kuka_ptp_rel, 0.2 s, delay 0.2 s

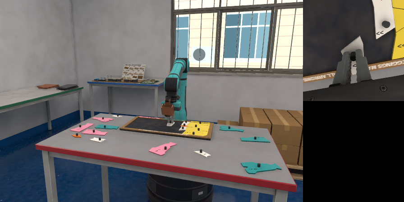R joints -5 -8 112 -1 77 5, 565 39 67, 0 -1 -100, 1 100 -1, 10. Base. Camera 1852 340 477, -93 -31 -21, -31 95 0

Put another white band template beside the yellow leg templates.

PTP_REL {A1 -1.12, A2 0.47, A3 0.00, A4 0.03, A5 -0.36, A6 1.82}
GRIP(0.4)
